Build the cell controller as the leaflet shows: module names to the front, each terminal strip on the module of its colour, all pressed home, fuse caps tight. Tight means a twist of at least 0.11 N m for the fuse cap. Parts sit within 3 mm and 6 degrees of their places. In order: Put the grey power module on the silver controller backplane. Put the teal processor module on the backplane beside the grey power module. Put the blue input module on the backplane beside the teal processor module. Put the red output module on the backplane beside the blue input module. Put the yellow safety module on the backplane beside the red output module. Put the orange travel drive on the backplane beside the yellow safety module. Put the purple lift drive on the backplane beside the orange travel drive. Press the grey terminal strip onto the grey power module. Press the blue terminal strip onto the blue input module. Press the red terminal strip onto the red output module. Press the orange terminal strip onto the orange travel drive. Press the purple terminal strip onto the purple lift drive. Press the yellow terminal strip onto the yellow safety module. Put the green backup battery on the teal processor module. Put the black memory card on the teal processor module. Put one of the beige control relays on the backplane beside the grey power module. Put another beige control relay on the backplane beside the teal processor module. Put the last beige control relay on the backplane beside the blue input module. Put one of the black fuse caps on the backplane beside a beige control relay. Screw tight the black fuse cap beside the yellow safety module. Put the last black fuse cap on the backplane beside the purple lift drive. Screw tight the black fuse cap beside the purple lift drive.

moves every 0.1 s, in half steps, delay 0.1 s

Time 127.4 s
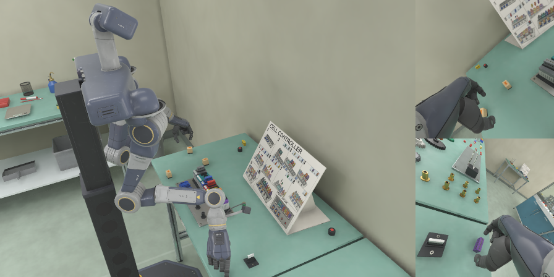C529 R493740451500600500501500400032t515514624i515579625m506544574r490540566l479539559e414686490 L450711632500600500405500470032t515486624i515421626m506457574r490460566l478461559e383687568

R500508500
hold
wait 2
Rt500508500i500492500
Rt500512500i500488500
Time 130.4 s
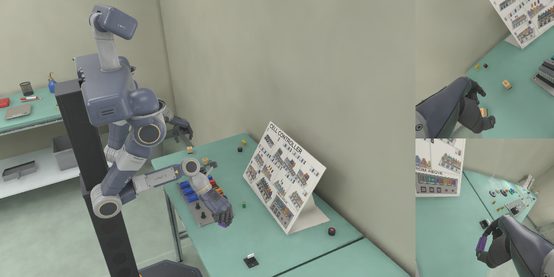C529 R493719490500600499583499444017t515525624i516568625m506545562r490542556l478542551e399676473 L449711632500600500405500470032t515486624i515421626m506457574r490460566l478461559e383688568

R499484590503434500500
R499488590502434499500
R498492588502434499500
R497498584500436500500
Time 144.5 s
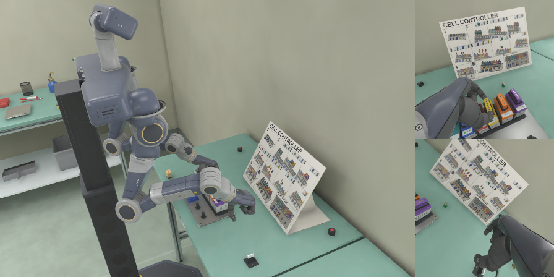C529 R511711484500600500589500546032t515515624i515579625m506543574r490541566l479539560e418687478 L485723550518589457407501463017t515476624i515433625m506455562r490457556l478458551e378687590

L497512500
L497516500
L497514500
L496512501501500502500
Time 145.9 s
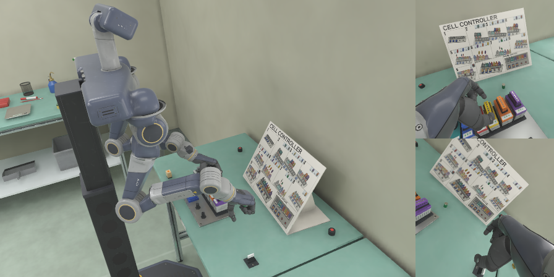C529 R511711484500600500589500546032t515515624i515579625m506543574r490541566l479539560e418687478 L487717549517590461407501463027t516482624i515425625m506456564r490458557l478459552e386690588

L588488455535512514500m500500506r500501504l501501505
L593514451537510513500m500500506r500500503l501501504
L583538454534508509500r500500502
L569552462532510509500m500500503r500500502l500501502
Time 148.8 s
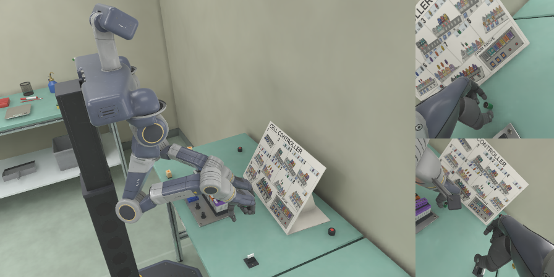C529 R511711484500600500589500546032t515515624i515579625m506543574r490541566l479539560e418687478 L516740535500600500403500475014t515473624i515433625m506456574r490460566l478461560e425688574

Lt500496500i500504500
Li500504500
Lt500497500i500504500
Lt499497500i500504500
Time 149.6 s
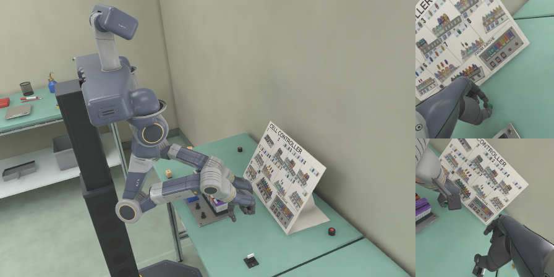C529 R511711484500600500589500546032t515515624i515579625m506543574r490541566l479539560e418687478 L516740535500600500403500475004t515467625i516440626m506456574r490460566l478461560e425688574

Lt502487495i502512495m500500497r500500497
Lt501486496i502512496m500500497r500500497l501500497
Li502512496m500500497r500500497
Lm500500497r500500497l501500498
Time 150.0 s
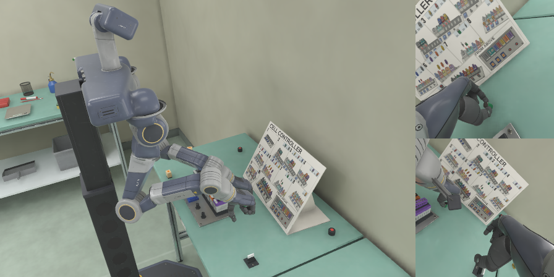C529 R511711484500600500589500546032t515515624i515579625m506543574r490541566l479539560e418687478 L516740535500600500403500475002t515465624i516441625m506456571r490460563l479461557e425688574

Li502513495m500500497r500500497l500500498
Lm500500497r500500497l500500498
L495486504
L492464506t502487496m500500497r500499497l500499498
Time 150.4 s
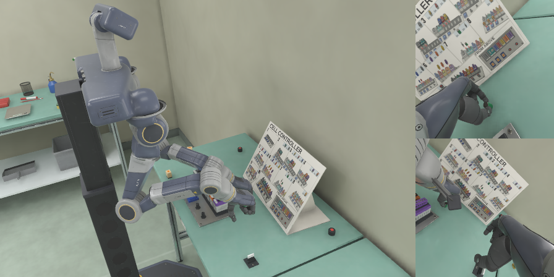C529 R511711484500600500589500546032t515515624i515579625m506543574r490541566l479539560e418687478 L516740535500600500403500475002t515465624i516441625m507456568r490460560l479461554e425688574

L479444518
L461430534m500500497l500499498
L444424549
L434428559m500499498r499499499l500499499
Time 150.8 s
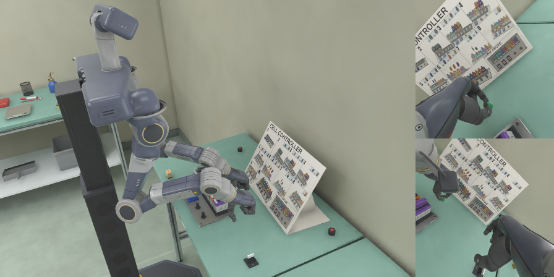C529 R511711484500600500589500546032t515515624i515579625m506543574r490541566l479539560e418687478 L510727540501600500403501475002t515465624i516441625m507456565r490459557l479459552e417690578

L427436563500502500500
L425444567
L422454570m500500499r500498499l500499499
L419466572500500500500
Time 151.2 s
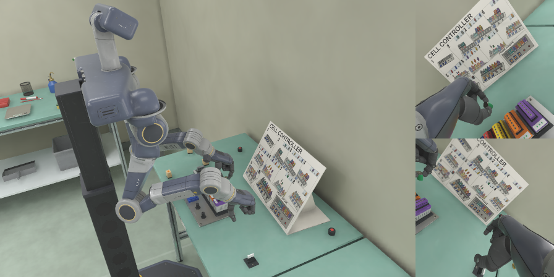C529 R511711484500600500589500546032t515515624i515579625m506543574r490541566l479539560e418687478 L495714554501600500403501476002t515465624i516441625m507455563r490458556l478458552e402692584

L419488569
L424512566502500499500
L441532551
L467546529e442482516
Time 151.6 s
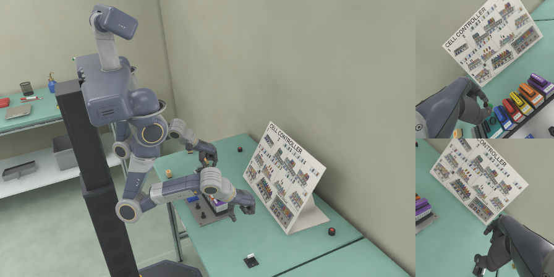C529 R511711484500600500589500546032t515515624i515579625m506543574r490541566l479539560e418687478 L479713568502600500403502476002t515465624i516441625m507455562r490457556l478458551e380688588

L487540512
L497520502
hold
hold
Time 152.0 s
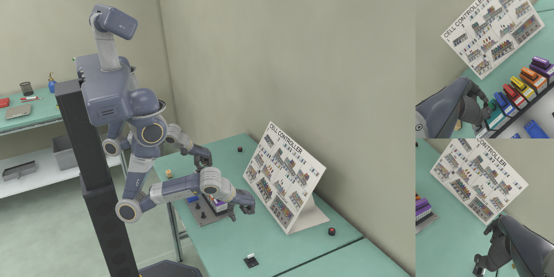C529 R511711484500600500589500546032t515515624i515579625m506543574r490541566l479539560e418687478 L476720571502600500403502476002t515465624i516441625m507455562r490457556l478458551e377687589

hold
hold
L499502498
L499506498
L500510500
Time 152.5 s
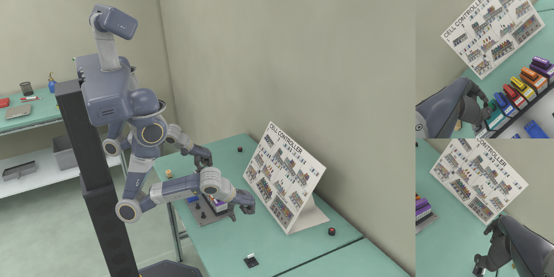C529 R511711484500600500589500546032t515515624i515579625m506543574r490541566l479539560e418687478 L476720571502600500403502476002t515465624i516441625m507455562r490457556l478458551e377687589

L500514500
L497514500
L497514500
L498516501
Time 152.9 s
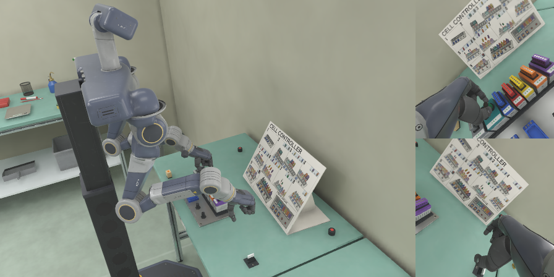C529 R511711484500600500589500546032t515515624i515579625m506543574r490541566l479539560e418687478 L476722571502600500403502476002t515465624i516442625m507455562r490457556l478458551e376686589

L497518502
L497516502501500502500t503487495i502511496
hold
hold
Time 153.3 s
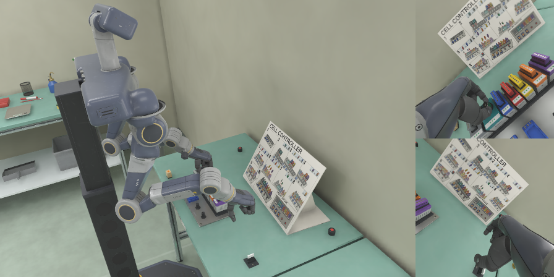C529 R511711484500600500589500546032t515515624i515579625m506543574r490541566l479539560e418687478 L476724571503600500403503476002t516465624i517442625m507455562r490457556l478458551e376686589

hold
R504504482t500504500i500496500 L496504501t502490497i501508497
R509512461500502500500t500505500i500495500r500500499 L497500500t500497499i500503499
R512522442500506500500t500503500i500497500r500499500e514504509 L497500500t500501500i500499500
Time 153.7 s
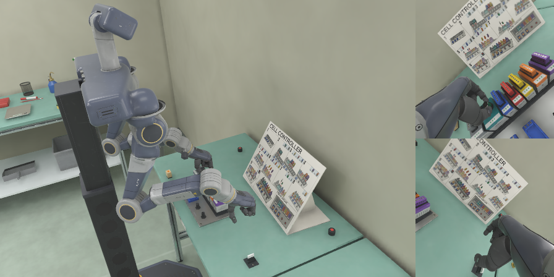C529 R512712480500600500589500545027t515517624i515576625m506543574r490541566l479539560e420688479 L476724571502600500403502476003t516466624i517441625m507455562r490457556l478458551e376686589

R512532429500508500500t500507500i501493499r500500499l500500499e521506512 L498494501t500502500i500498500
R511542430500508500500t500500501i500501500r500500501l501500500 L495476506t500503500i500497500
R508548437500508500500t500499500i500502500r500500501 L492454516t500504500i500497500
R507544455499506498500t500497500r500500501 L481446539t499507500i499493500m500501505r500502504l501502503
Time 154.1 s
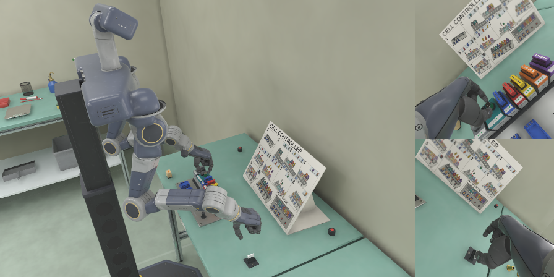C529 R514720467500600501591500541023t515520625i515574625m506543574r490540566l479539559e423689482 L476720572502600501403502476007t516468624i517438625m507455562r490457556l478458551e376686589

R504536472499504498500 L472446563500498500500t500506501m500501506l501503504
R499520488r500500499 L464454579t500504501m500500506r500502507l500501504
R498506497 L461464586498498501500m500500506r500500504l500501502
L460472587500496503500t500501500m499500505r500500504l500500502
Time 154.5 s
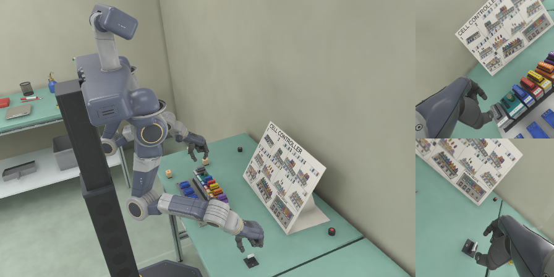C529 R515726462500600501592500539026t515518624i515576625m506543574r490540566l479539560e426689483 L469709588502600500403502475016t515475625i516432625m507456570r490459562l478460555e369683587

L458476588501496502500m500501504e474488485
L459484590i500499501m500500502r500500502l500500502e478488484
L459490590500498500500r500500502e487492479
L458498591500496500500l500500502e497498480
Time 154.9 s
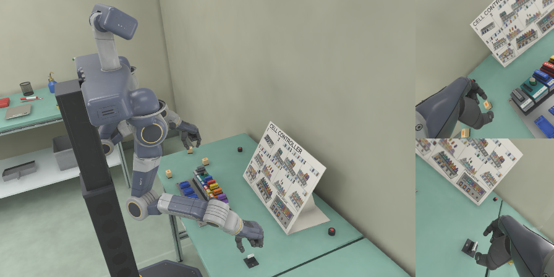C529 R515726462500600500592500538026t515518624i515576625m506543574r490540566l479539560e426689483 L460705608501600500404501473017t515476624i516430626m507456574r490459565l478460557e364681582

L456504589500496500500r500501501e505504484
L459512585501496502500l501500501e511506487
L464520576i499501499
L473524557500498500500l501501501
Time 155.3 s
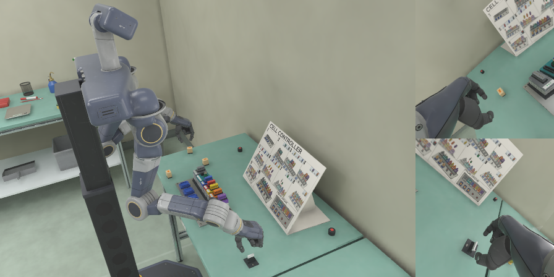C529 R515726462500600500592500538026t515518624i515576625m506543574r490540566l479539560e426689483 L451708626501600500404501471017t515476624i516431626m507456574r490460566l479460559e366682579

L482524540500498500500
L491514522
L496504505
L497500500
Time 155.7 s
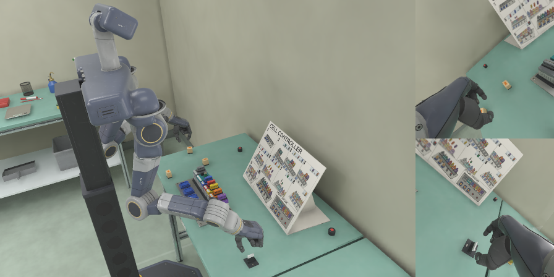C529 R515726462500600500592500539026t515518624i515576625m506543574r490540566l479539560e425689483 L449711632501600500405501470017t515476624i515431625m507456574r490460566l479461560e367683579

hold
R499504498
R499524498
R499544498498498501500
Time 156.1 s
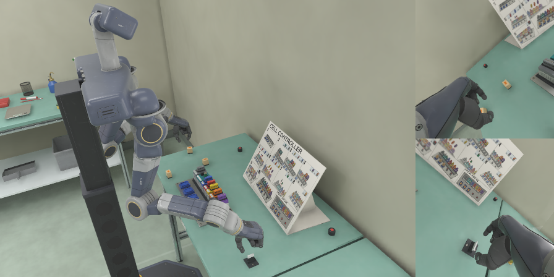C529 R515727462500600500592500539026t515518624i515576625m506543574r490540566l479539560e425689483 L449711632500600500405501470017t515476624i515431625m507456574r490460566l479461560e367682579

R500550500
R500546500
R497528500
hold
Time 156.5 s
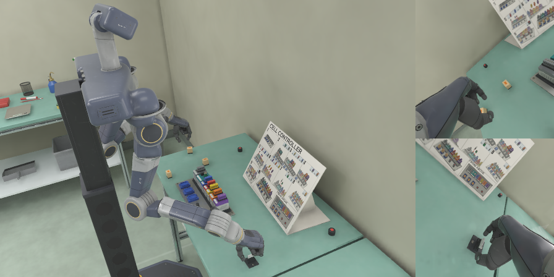C529 R515738462499600500592501539026t515518624i515576625m506543574r490540566l479539560e424689482 L449711632500600500405500470017t515476624i515431625m507456574r490460566l479461560e367682579

hold
R500498500
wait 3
Rt500508500i500492500
Rt500512500i500488500
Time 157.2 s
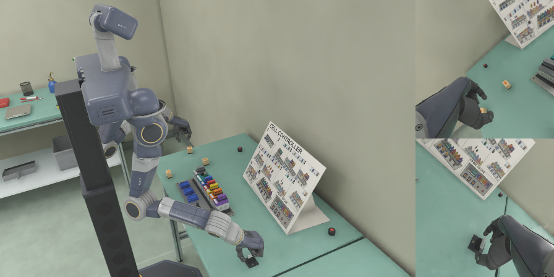C529 R515738462500600500592501539024t515520624i515574625m506543574r490540566l479539560e424689482 L449711632500600500405500470017t515476624i515431625m507456574r490460566l479461560e367682579

Rt500511500i500488500
Rt500504499i500496499
Rt501509497i502491497m500500498r500500498l500500498
Rt501515495i502485495m500500497r500500497
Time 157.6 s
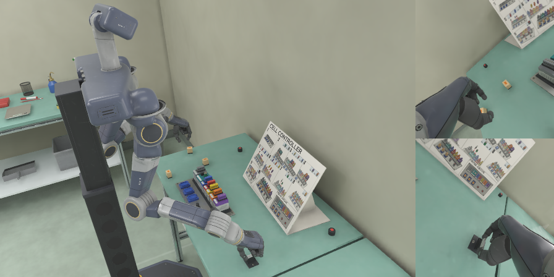C529 R515738462500600500592501539010t515529624i516565625m506543573r490540566l479539559e424689482 L449711632500600500405500470017t515476624i515431625m507456574r490460566l479461560e367682579

Rt501516496i502485496m500500497r500500497l500500497
Rt501514496m500500497r500500497
Rm500500497r500500497l501500498
Ri502485495m500500497r500500497l501501498
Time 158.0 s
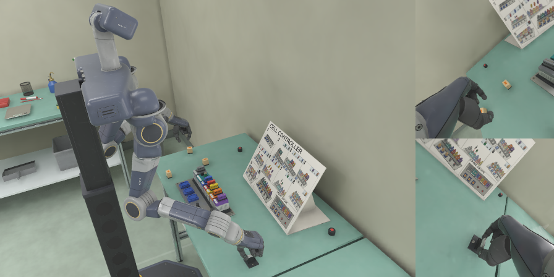C529 R515738462500600500592501539009t515531624i515564625m507543569r490540562l479539556e424689482 L449711632500600500405500470017t515476624i515431625m507456574r490460566l479461560e367682579

Rm500500497r500500497l500501498
R500486500
R498464501m500500497r500501497l500500498
R493442518
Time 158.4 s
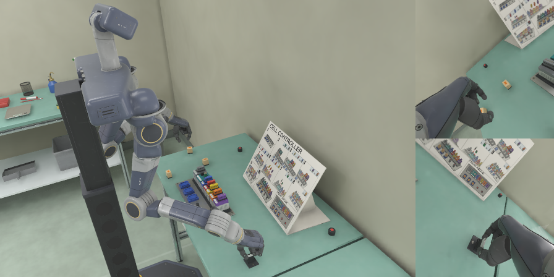C529 R515736462500600500592501539009t515530624i515564625m507543567r490540559l479540554e424689482 L449711632500600500405500470017t515476624i515431625m507456574r490460566l479461560e367682579

R482428543m500500497l500501498
R473426565
R468432581m500501499r499501499l500501499
R465440591
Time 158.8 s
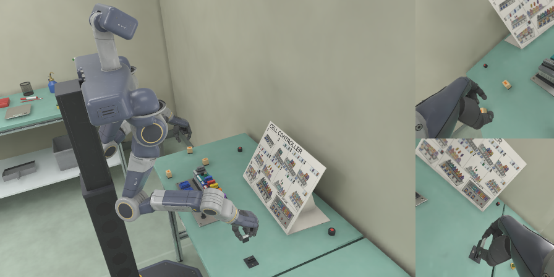C529 R511721472500600499592501539009t515530624i515564625m507544563r490541557l478541552e418687479 L449711632500600500405500470017t515476624i515431625m507456574r490460566l479461560e367682579

R464448593
R463456595m500501499r500502499
R462460597
R464464599501498502500
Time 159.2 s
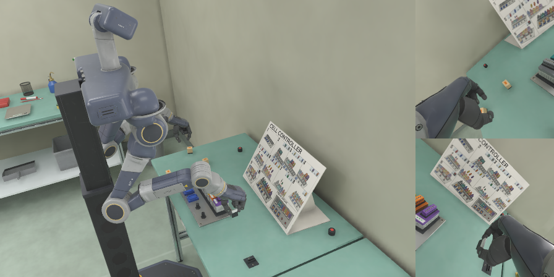C529 R502709496500600499592500539009t515530624i515564625m507545562r490543556l478542551e407681472 L449711632500600500405500470017t515476624i515431625m507456574r490460566l479461560e367682579

R464466599
R462470600
R460474601
R463478602
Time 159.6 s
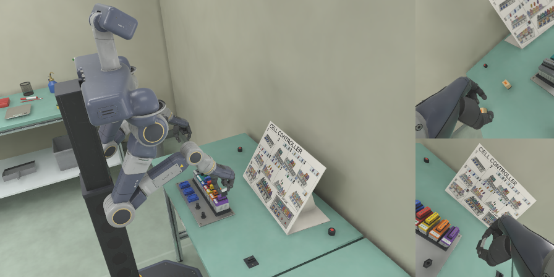C529 R494702518499600499592501540009t515530624i515564625m507545562r490543556l478542551e412683468 L449711632500600500405501470017t515476624i515431625m507456574r490460566l479461560e367682579

R463484602
R462488603
R460492604501500502500
R460496604
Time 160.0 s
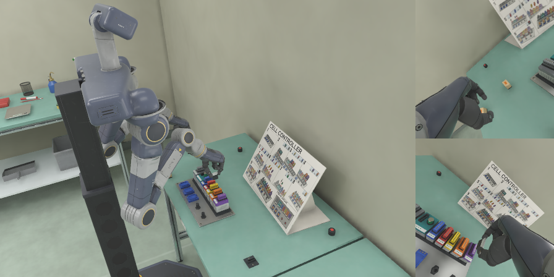C529 R486699541499600499592501540009t515530624i515564625m507545562r490543556l478542551e430689472 L449711632500600500405501470017t515476624i515431625m507456574r490460566l479461560e367682579

R462502603
R462512603
R461526598
R464542589
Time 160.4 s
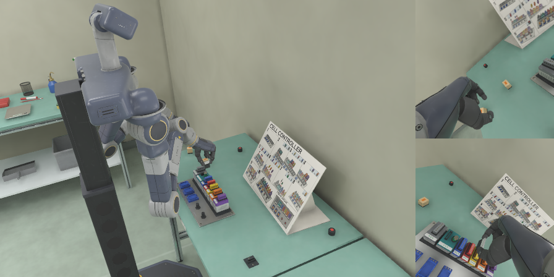C529 R478702563499600499592501540009t515530624i515564625m507545562r490543556l478542551e448691486 L449711632500600500405500470017t515476624i515431625m507456574r490460566l479461560e367682579

R470558574
R478564554
R487558529
R493542510
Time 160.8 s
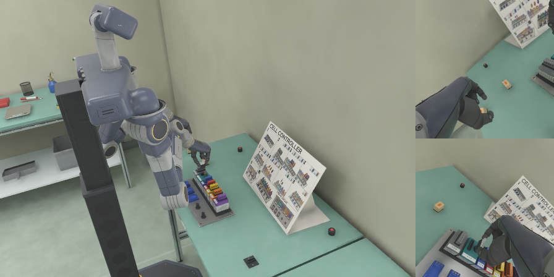C529 R473715576499600499592501540009t515530624i515564625m507545562r490543556l478542551e452691492 L449711632500600500405500470017t515476624i515431625m507456574r490460566l479461560e367682579

hold
R500504497
hold
hold
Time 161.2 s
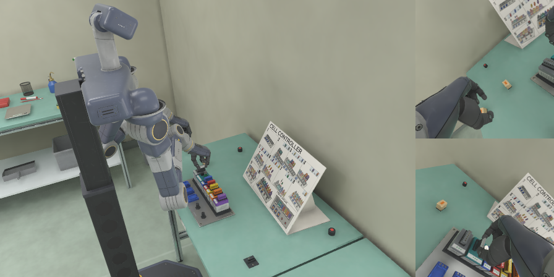C529 R473718577499600500592501540009t515530624i515564625m507545562r490543556l478542551e451691491 L449711632500600500405500470017t515476624i515431625m507456574r490460566l479461560e367682579

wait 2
R498498497
R499500498500498500500
R502504499502496499500
R503506498
hold
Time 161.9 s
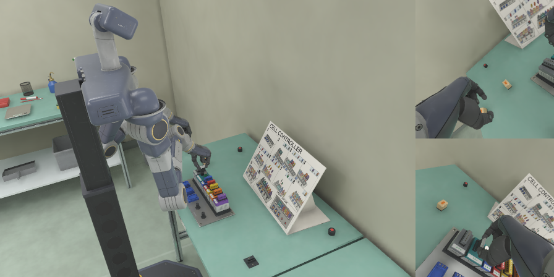C529 R473718577499600500591501542009t515530624i515564625m507545562r490543556l478542551e451691490 L449711632500600500405500470017t515476624i515431625m507456574r490460566l479461560e367682579

R500500497
hold
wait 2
R498502497
R499504498
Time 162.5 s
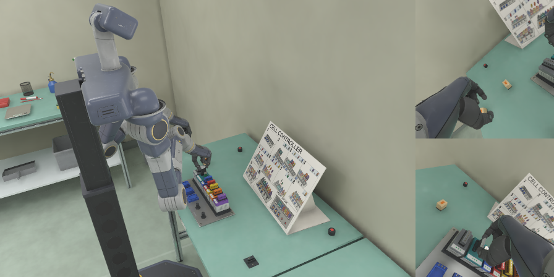C529 R474719577499600500591501542009t515530624i515564625m507545562r490543556l478542551e450691490 L449711632500600500405500470017t515476624i515431625m507456574r490460566l479461560e367682579

R499508498
R500512497
R500514497
R499516498
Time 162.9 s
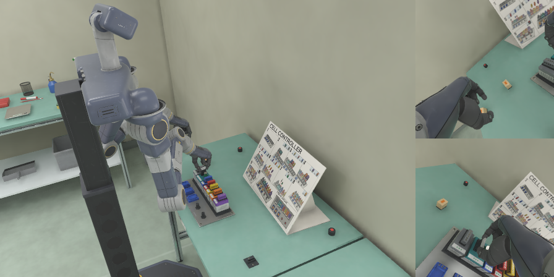C529 R474721577499600500591501542010t515530624i515564625m507545562r490543556l478542551e450691489 L449711632500600500405500470017t515476624i515431625m507456574r490460566l479461560e367682579

R498518497
R499520496
hold
hold
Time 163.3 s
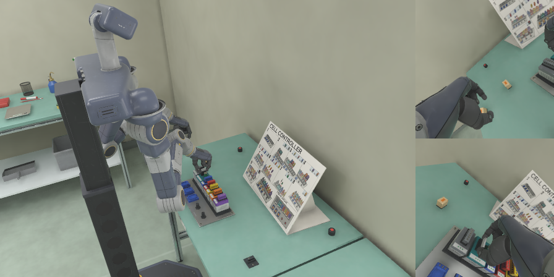C529 R474723577499600501591500542010t515530624i515563625m507545562r490543556l478542551e449691488 L449711632500600500405501470017t515476624i515431625m507456574r490460566l479461560e367682579

R498508497
hold
Rt501511497i502490497 Lt500505500i500495500
R498504497t500504499i500496499 Lt500507500i500492500
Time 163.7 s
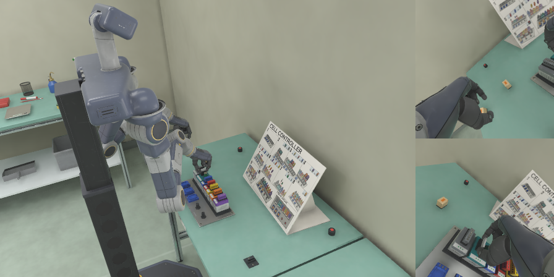C529 R474723577499600501591500541010t515530624i515563625m507545562r490543556l478542551e449691488 L449711632500600500405501470018t515477624i515430625m507456574r490460566l479461560e367682579

R498502497t500499500i500501500
R500502497t500498500i500502500
R499496496t500496500i500503500 L503500498
R503476488t500496500i500503500 L518504491500498500500
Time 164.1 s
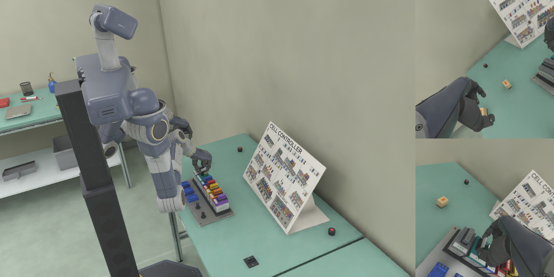C529 R474723576499600500591501542014t515528624i515567625m507545562r490543556l478542551e449691488 L449711632500600500405500470028t515482624i515423625m507456574r490460566l479461560e367683579

R509456476t500492500i500508500m500499505r500498504l500499502 L540510483500496500500
R521454447t500493501m500498507l501498505 L562520476500496500500
R532460419500498500500m500499508r500498507l500499504 L577532473500494500500
R536470404i500502501m499500506r500500504 L577544470500494500500
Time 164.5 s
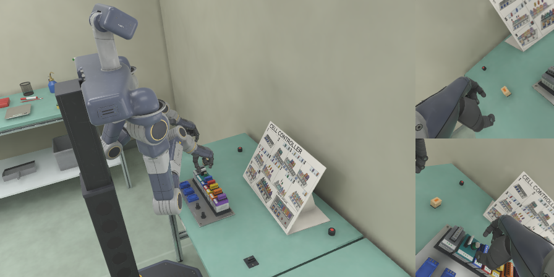C529 R478714566499600500591501542024t515520624i515574625m507543569r490541561l478540555e443691482 L462716628500600500406500466028t515482624i515423625m507456574r490460566l479461560e375686581

R536478401t500499500m499500505r500500504l500500502 L569548472502494499500
R536484401499498498500r500500502 L550546480
R538488403r500500502 L529538489500498500500
R539492402r500500502l500500502 L512522493500498500500
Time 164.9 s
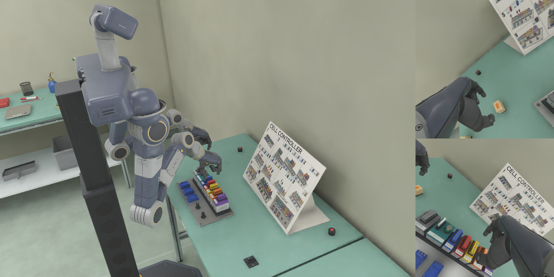C529 R487710545499600500590501543026t515519624i515575626m506543574r490541564l478540557e426688470 L473726624500600500407500464028t515482624i515423625m507456574r490460566l479461560e381688582

R541494400500498500500
R538496400r500499501
R538498400499498498500
R538498400l501499501
